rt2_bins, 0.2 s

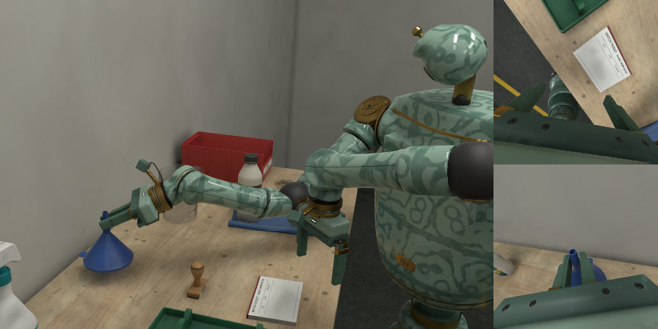R 766 -342 1040, 86 -31 -40, -34 -94 0, 16. L 412 -4 1021, 0 0 -100, 0 -100 0, 110. Camera 989 680 1570, -47 -81 -35, -87 49 3

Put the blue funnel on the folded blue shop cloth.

0 122 130 131 128 128 128 255 128 128 128 128 128 128 0
